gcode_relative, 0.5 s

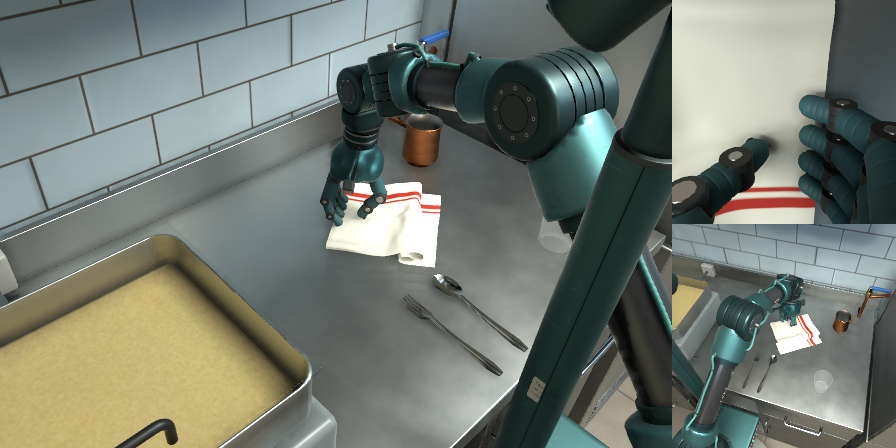R 147 663 20, -2 3 -100, -60 80 4, 21, tips 0 -21 144, 35 18 146, 12 19 147, -12 18 147, -35 19 146. Camera -486 67 697, 54 55 -64, 73 -68 4

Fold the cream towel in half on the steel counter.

G91 G1 X-27.8 Y28.7 Z-0.5 A0.0 B0.0 C0.0 S21.3
